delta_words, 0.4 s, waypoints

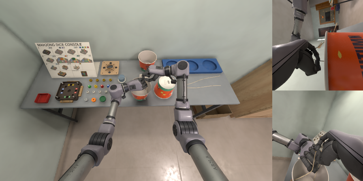R 54 552 368, -58 80 -15, -79 -51 34, 0, tips 13 43 109, 21 49 110, 5 45 62, -12 43 56, -28 40 50. L 61 625 403, 59 32 74, -78 44 44, 0, tips 15 -41 109, 21 -49 109, 5 -44 66, -12 -41 58, -27 -39 53. Base. Head 0 62. Camera 1596, 0 88 47, 100 0 0

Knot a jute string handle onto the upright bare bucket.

Rt503507496i499493495m500500501r500499501l500500500 L left 8 up 3 near 9t502493497i500507496m500499498r500499498l500499498 B500500500
